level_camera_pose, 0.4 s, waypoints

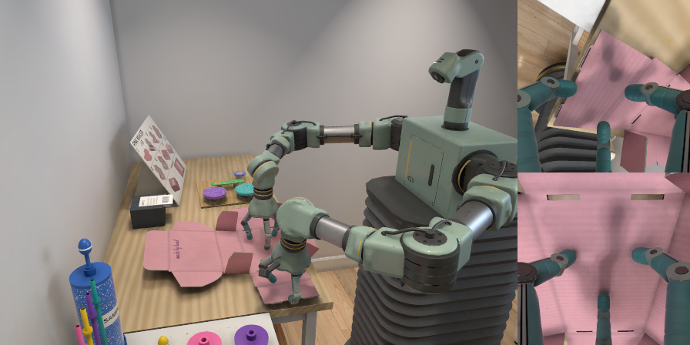R 11 658 1061, 1 100 0, 95 -1 -30, 75, tips 0 -45 146, 41 22 147, -38 22 147. L 68 635 801, -6 97 24, -95 -13 28, 60, tips 0 35 137, 37 -21 139, -31 -18 137. Base. Camera 677, 0 38 93, 100 1 0
R503665515501600500595499470075t500500500i500500500m500500500 L517659450494597524405487528060t500500500i500500500m500500500 B500500500

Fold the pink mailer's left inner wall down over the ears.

R503666516500600500595500469082i502504500m493501500 L516653455494596528405486528054i493504498
